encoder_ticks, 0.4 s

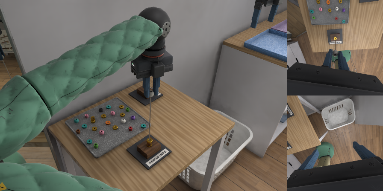R joints -9 122 27 113 -55 90 -146, 594 -441 363, 0 0 -100, 0 -100 0, 110. L joints 114 48 -88 124 114 -97 66, 574 143 274, 0 0 -100, -21 -98 0, 19. Torso joints 485. Base. Camera 106 528 712, 64 -49 -60, -60 -80 1
1940,3441,2357,3332,1424,3075,383,110,3340,2594,1044,3457,3342,947,2794,19,485,0,0,2048

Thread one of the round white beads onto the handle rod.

1940,3441,2357,3332,1424,3075,383,110,3334,2595,1041,3461,3335,951,2795,16,485,0,0,2048
